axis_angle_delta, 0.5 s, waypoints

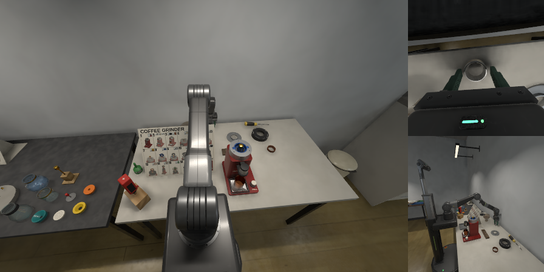R 766 -122 24, 4 0 -100, 0 -100 0, 66. Base. Camera -87 -7 817, 69 -6 -73, -8 -100 0

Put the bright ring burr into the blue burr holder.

position: 0.0 0.0 -0.3; rotation: -0.19 -0.98 -0.02 0.2; gripper: 7.6
base: 0.0 0.0 0.0
